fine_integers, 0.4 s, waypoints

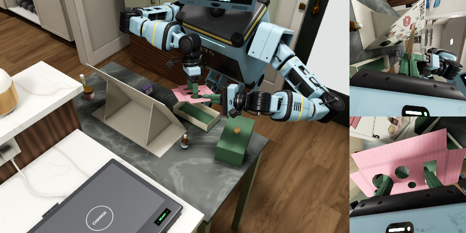R 427 110 184, 24 31 -92, -57 -72 -39, 76. L 452 190 225, 29 -93 -23, -24 -30 92, 1. Base. Camera 1226 692 1022, -54 -46 -70, -65 76 0
42722,11011,18363,-26063,9024,-1853,7556,45154,18969,22518,18265,-251,4424,139,0,0,0

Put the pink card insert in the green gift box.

42738,11004,18364,-26041,9101,-1858,6820,45157,18995,22531,18265,-251,4424,2639,-1,-13,0
